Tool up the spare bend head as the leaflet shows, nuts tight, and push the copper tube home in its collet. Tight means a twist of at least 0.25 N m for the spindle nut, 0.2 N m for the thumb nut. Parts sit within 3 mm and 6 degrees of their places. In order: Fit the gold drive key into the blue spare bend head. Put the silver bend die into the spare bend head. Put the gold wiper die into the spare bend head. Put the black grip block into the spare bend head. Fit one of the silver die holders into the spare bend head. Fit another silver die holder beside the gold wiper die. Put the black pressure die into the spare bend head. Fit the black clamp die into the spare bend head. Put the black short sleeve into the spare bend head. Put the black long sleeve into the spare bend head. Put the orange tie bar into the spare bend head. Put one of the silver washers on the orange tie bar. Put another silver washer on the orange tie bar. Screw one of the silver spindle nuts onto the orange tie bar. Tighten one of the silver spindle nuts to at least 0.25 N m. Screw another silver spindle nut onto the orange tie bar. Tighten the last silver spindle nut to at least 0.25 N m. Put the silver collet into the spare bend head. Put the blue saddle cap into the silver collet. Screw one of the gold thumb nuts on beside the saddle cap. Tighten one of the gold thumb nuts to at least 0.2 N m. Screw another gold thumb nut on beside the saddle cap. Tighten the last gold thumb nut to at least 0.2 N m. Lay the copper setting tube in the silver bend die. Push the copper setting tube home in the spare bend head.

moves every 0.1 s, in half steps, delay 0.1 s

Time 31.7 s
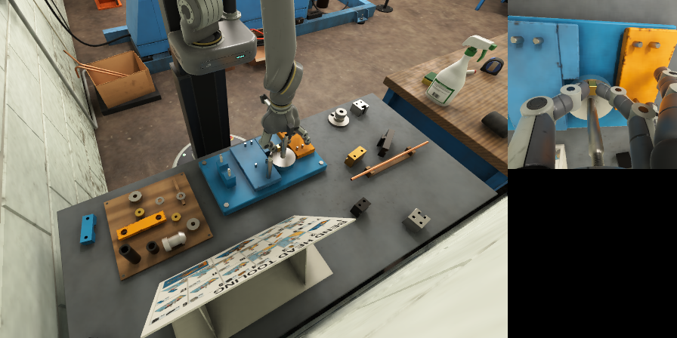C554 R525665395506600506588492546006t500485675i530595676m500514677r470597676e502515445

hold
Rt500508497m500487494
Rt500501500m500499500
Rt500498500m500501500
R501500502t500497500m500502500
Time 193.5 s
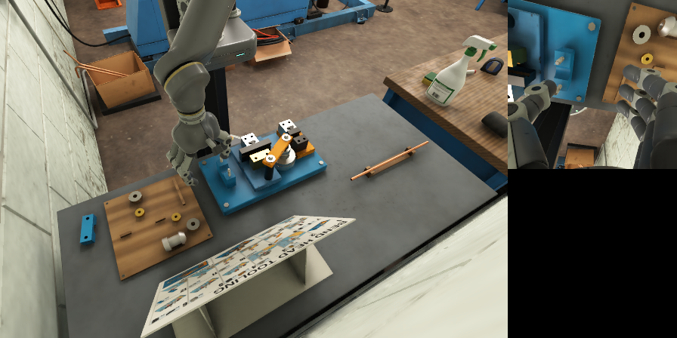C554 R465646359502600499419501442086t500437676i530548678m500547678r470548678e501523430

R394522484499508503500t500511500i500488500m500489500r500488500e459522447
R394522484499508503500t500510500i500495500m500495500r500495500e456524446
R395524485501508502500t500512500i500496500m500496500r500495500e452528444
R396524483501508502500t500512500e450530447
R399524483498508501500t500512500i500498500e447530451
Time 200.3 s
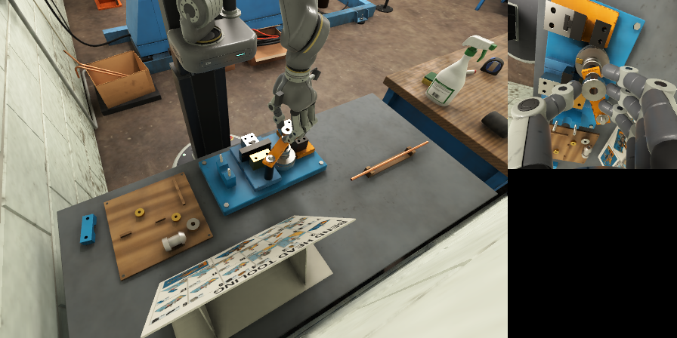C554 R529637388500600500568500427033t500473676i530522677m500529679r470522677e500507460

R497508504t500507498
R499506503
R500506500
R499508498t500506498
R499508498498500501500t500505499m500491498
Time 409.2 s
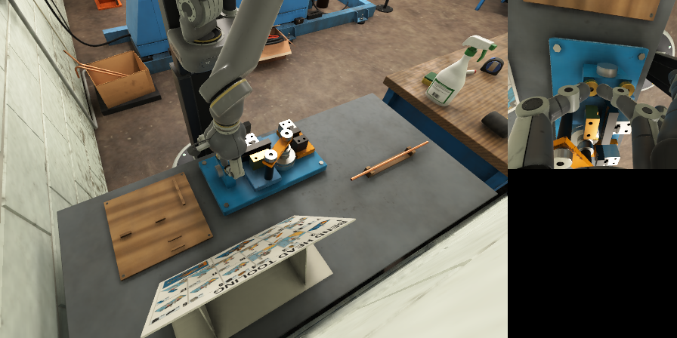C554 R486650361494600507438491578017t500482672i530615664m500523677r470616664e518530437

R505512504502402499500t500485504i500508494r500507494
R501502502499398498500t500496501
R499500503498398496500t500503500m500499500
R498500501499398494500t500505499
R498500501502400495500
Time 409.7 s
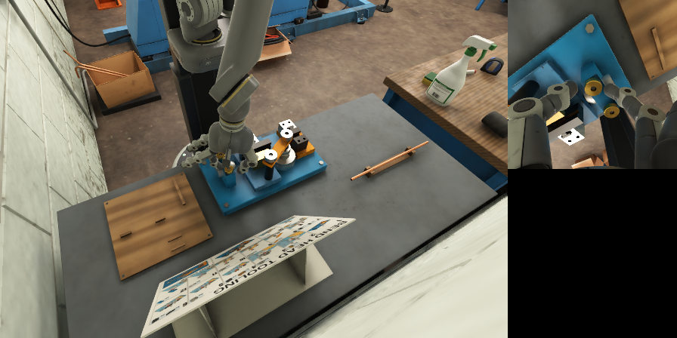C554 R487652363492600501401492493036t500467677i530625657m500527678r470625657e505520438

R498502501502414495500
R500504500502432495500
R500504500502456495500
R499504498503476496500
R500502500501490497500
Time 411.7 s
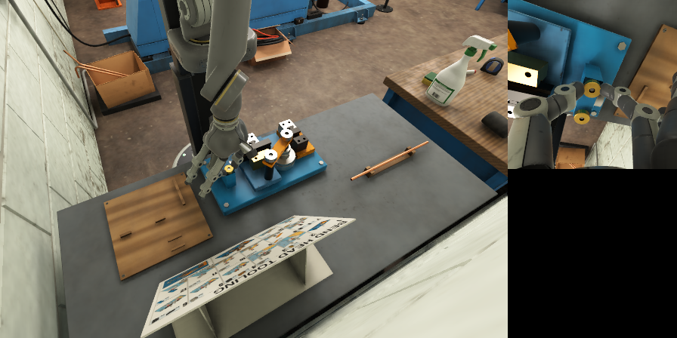C554 R487653363497600498426497433020t500477675i530613666m500520678r470613666e495515435

R500496500500510500500t500519493i500492505m500472487r500492505
R499494498500526500500t500513496i500492505m500480492r500492505
R499496498500536500500t500514496i500492505m500479492r500492505
R500496500500540500500t500517494m500476490r500492504
R500496500500540500500t500520492i500497501m500472487r500494503
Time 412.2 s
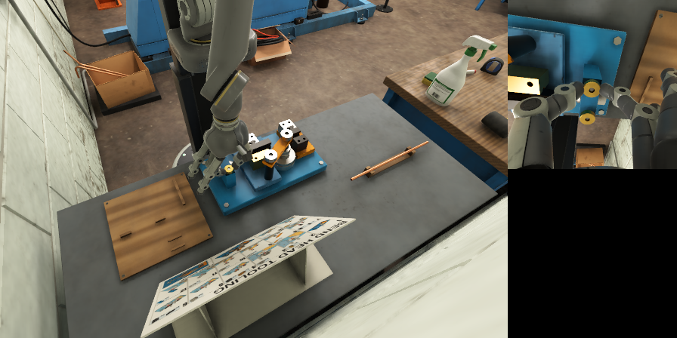C554 R487652362497600499410497457020t500476676i530600675m500520678r470599674e498517436

R498498501498540501500t500520492m500471487r500496502
R498498501498532501500t500521491m500469485r500496502
Rt500524490i500497501m500466483r500497501
Rt500526488i500496502m500462480
Rt500527488i500496502
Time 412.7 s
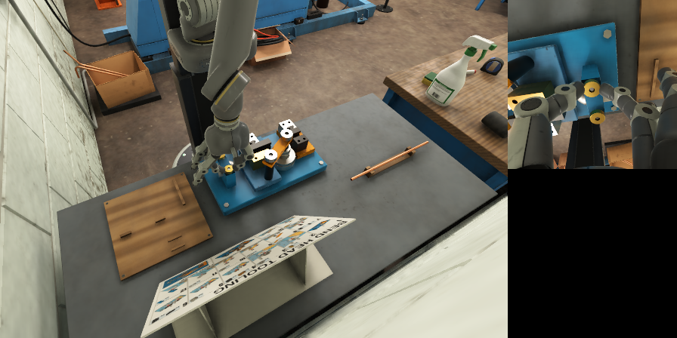C554 R487652362497600499404496473019t500477676i530597676m500519678r470594676e501518436

R499498498500502500500i500497501m500462480
Rt500514495i500499500m500479492
Rt500499500i500502499m500499500
R497490499t500498500m500501500
R498478501t500498500m500503500
R500462500t500498499m500504499
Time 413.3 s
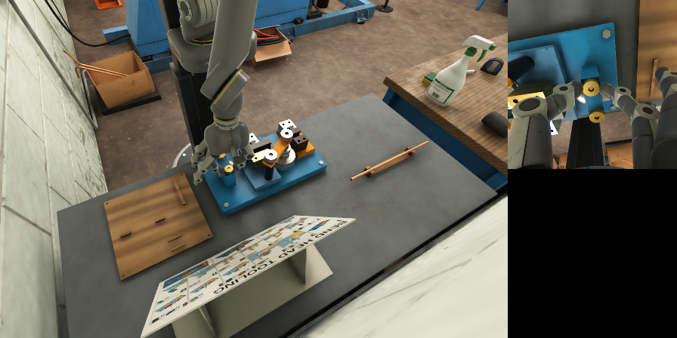C554 R486650362497600499404496473024t500474676i530597675m500521678r470594676e500517438

R500450500t500496500i500508496m500507500r500509496
R500448500i500517490r500517491
R500454500i500518489r500517490
R500468500i500516489r500516489
R500486500i500512491r500514489
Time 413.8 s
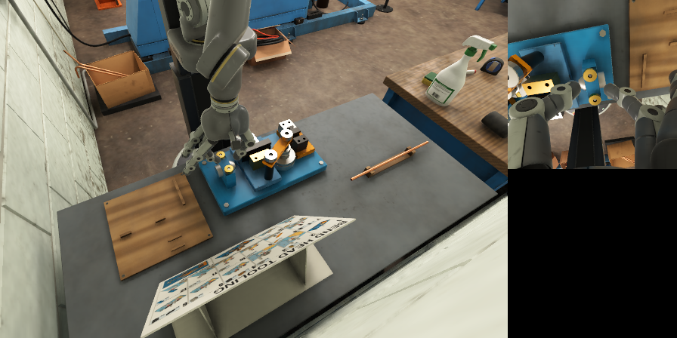C554 R486638362497600499404496474034t500470676i530616664m500528678r470613666e497512444

Ri500508493r500511492
Ri500505496r500507494
hold
Rt500496501i500499500m500504501r500498501
Rt500482505i500491507m500518504r500496503
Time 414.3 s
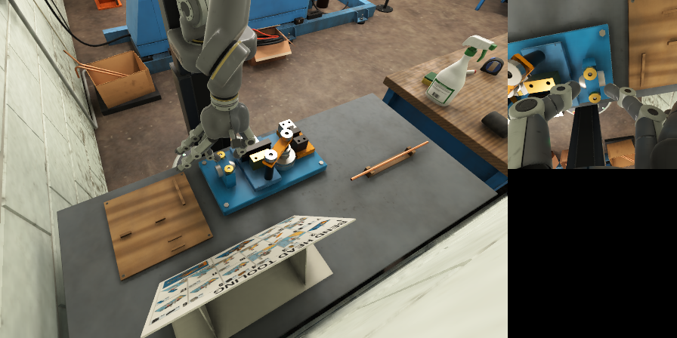C554 R486637362497600499404496474038t500468677i530622659m500530679r470618662e497512444

Rt500459506i500479515m500537505r500486510
Rt500445500i500473517m500552500r500478513
Rt500454495i500475514m500540497r500483509
Rm500524495r500492503
Rt500487495m500512496r500501498
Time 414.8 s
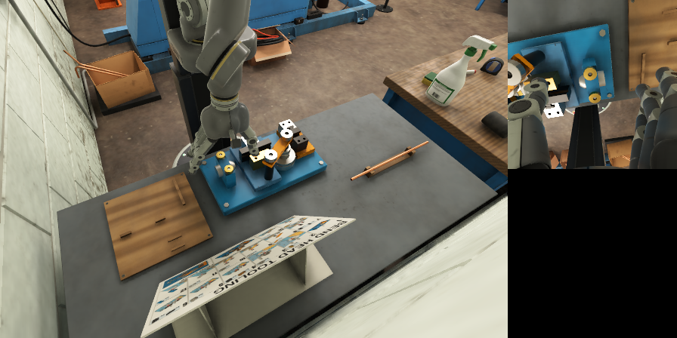C554 R486637362497600499404496474151t500411677i530592678m500585680r470590680e497512444

Rr500505497
Rr500505497
R505488502500504500500t500507499i500491500m500492500r500493497
R513466502500508500500t500512500i500488500m500488500r500490497
R538462503500514500500t500511500i500489500m500488500
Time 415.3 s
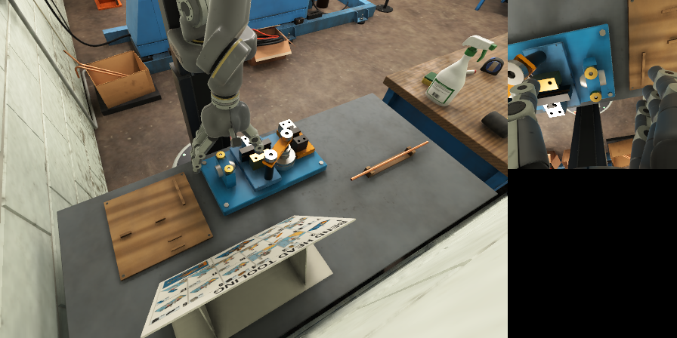C554 R489632362497600499402497478139t500417676i530580679m500580678r470579680e497511446

R574478508500520500500t500509499i500490499m500489499r500495497
R603496511498524501500t500507499i500489499m500489499r500490499
R615502512498526501500t500506500i500489500m500488500r500488500
R615502512498530501500t500507500i500488500m500487500r500488500
R612500511498532501500t500507500i500488500m500487500r500488500
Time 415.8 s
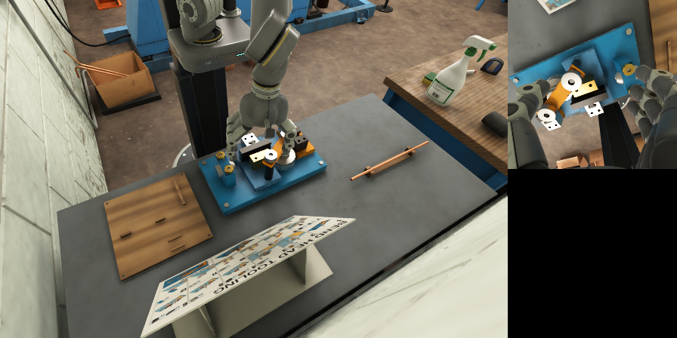C554 R514631365496600499400496501114t500426676i530565678m500563678r470566678e509514452

R615500512497534499500t500508500i500488500m500488500r500488500
R617500511497534499500t500509500i500488500m500487500r500488500
R614502510496536500500t500509499i500488500m500488500r500488500
R614502510496536500500t500510500i500488500m500488500r500488500e561548522
R613502513497536499500t500511500i500488500m500488500r500488500
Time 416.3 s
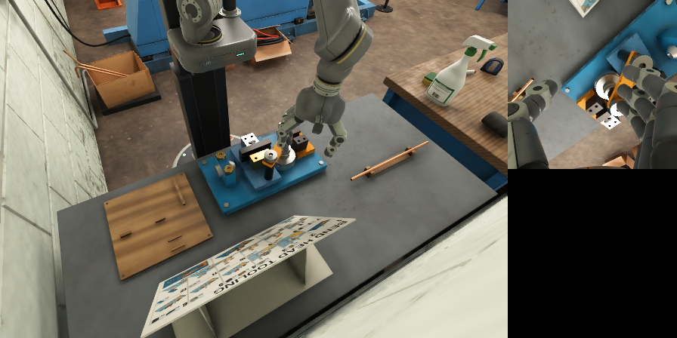C554 R550631368494600497408495539080t500440676i530545678m500543678r470546678e525525458

R614500514497536499500t500511500i500488500m500488500r500488500
R613500513496536500500t500511500i500488500m500488500r500488500
R613502513496536500500t500512500i500488500m500488500r500488500
R613512513496536497500t500512500i500489500m500495500r500488500
R609526510496538497500t500512500i500495500m500495500r500495500
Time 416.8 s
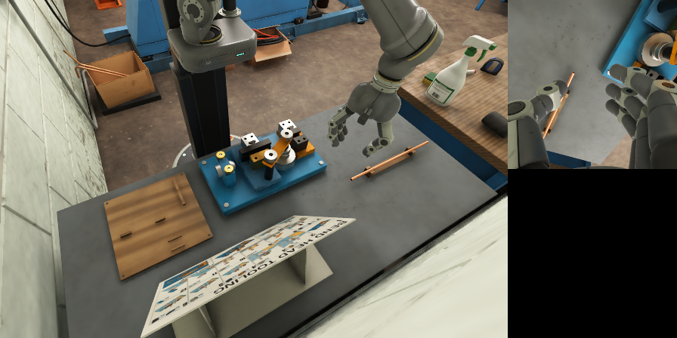C554 R579632371492600496425497566050t500454676i530529678m500528678r470530678e539542460

R590550507495538498500t500512500i500496500m500497500r500495500
R560580502495536498500t500512500r500497500
R532592501496530497500t500512500i500498500
R511586499496520497500t500506498i500496499m500496499r500496499
R502570499498514496500t500503500i500499500m500499500r500499500
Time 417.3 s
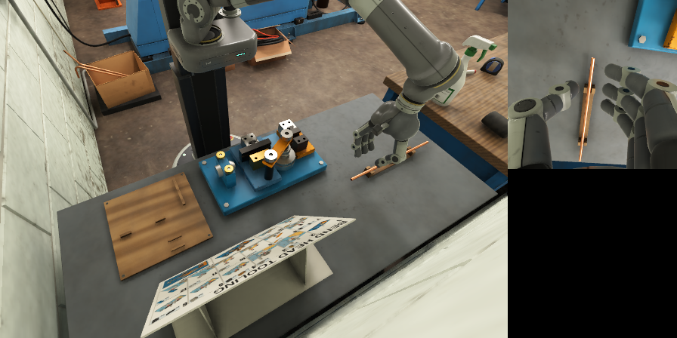C554 R594652372490599495449499586031t500470676i530524678m500524678r470524678e548562457

R498552501498510496500t500505499i500498500m500498500r500498500
R496532497t500511497i500495499m500496499r500495499
R497514499499502498500t500501500i500500499m500500501r500499500
Rt500499501i500502500m500502500r500502500
Rm500503501
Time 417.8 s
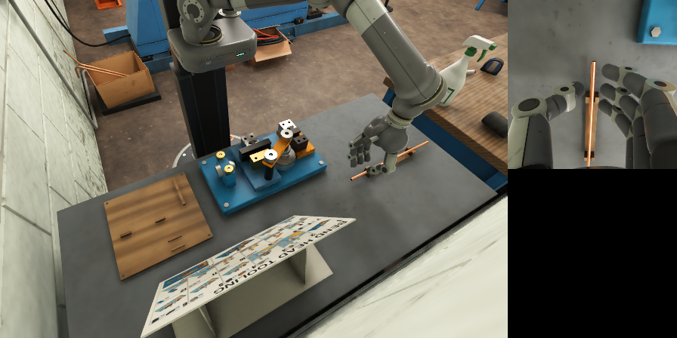C554 R593660372492600495454500589024t500475675i530522677m500523678r470522678e549566457

R499498498i500502501
hold
hold
R499498498
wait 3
R501516502
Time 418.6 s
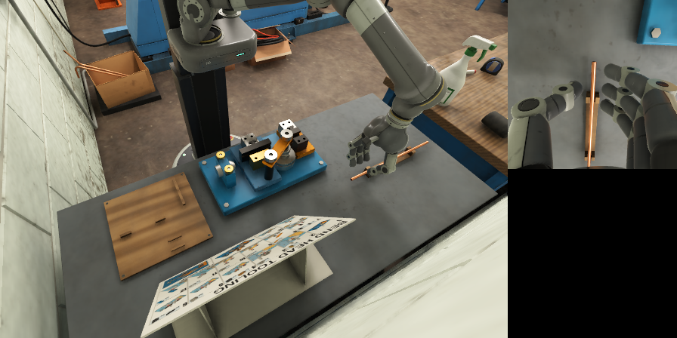C554 R593660372492600495453501588027t500474676i530524678m500524678r470524678e549565457

R503532505499498503500
R505540504
R504540503
R498538501
R498532501
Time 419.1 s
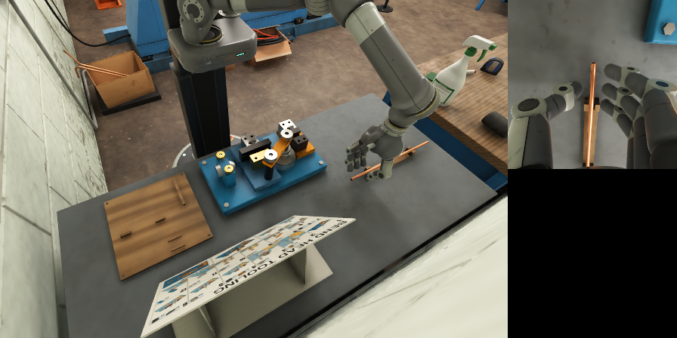C554 R594670373490599495453500588027t500474676i530524678m500524678r470524678e550571456

R499524503
R500516500
R500508500
hold
hold
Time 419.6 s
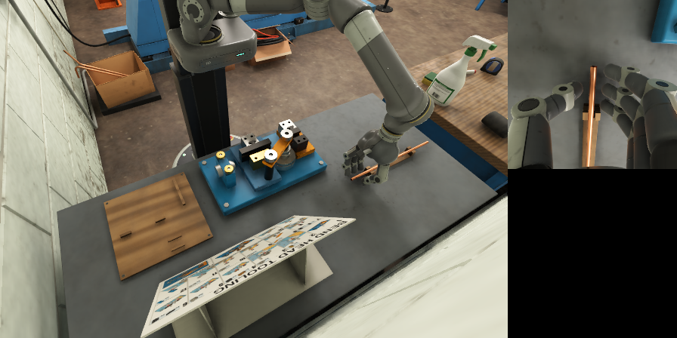C554 R594674373491599495453500588027t500474676i530524678m500524678r470524678e550573456

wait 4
R501500502
hold
R500500500
hold
Rt500504500i500496500m500495500r500497500
Rt500505500i500495500r500496500
Ri500495500m500494500r500496500
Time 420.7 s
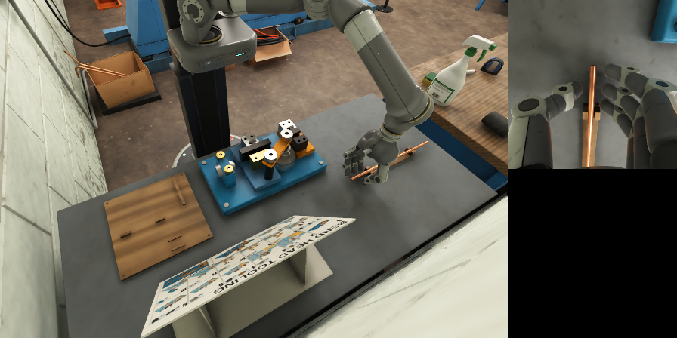C554 R594674373491599495453500588024t500475676i530523678m500522678r470523678e550573456

Rt500505500i500495500m500494500r500496500
Rt500505500i500495500m500494500r500496500
Ri500495500m500494500r500496500
Rt500504500i500495500m500494500r500496500
Rt500504500i500495500m500494500r500496500
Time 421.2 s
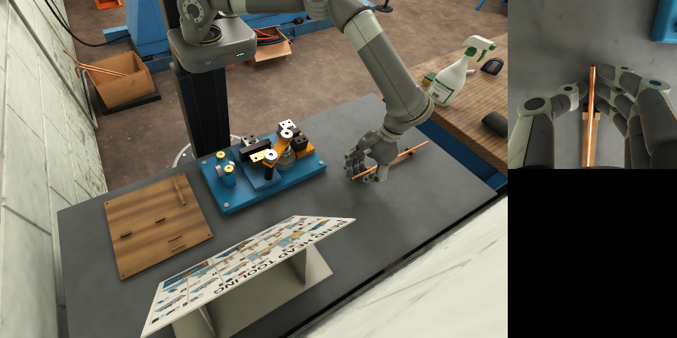C554 R594674373491599495453500588008t500482676i530514678m500513679r470516678e550573456

Rt500504500i500495500m500499499r500496500
Rt500499500i500495500r500496500
Ri500500499r500496501
Rt500502499i500498499m500498499r500501500
Rt500512495i500494497m500494498r500496498
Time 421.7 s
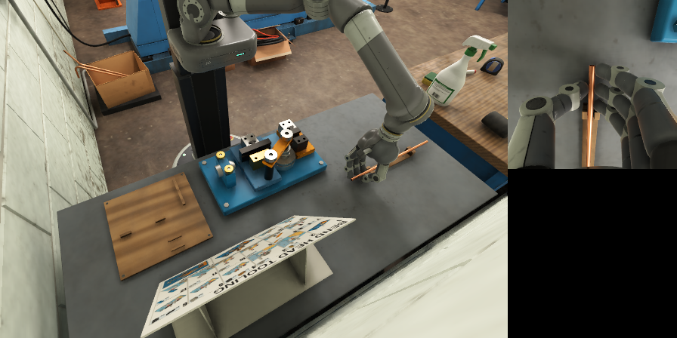C554 R594674373491599495453500588007t500482676i530512678m500513678r470513679e550573456

Rt500521491i500488496m500489496r500491496
Rt500526487i500485494m500485494r500487494
hold
Ri500485493
R500496500
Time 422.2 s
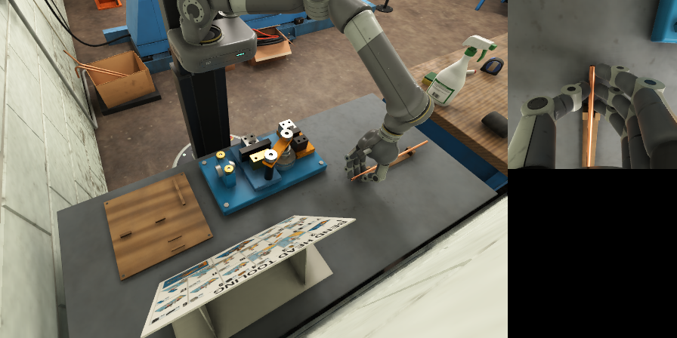C554 R594674373490599495453500588003t500485675i530511678m500512678r470512678e551574456

R501484502502490499500
R503472505504480498500
R507466517504468498500
R511470533504458500500
R519476549506448499500
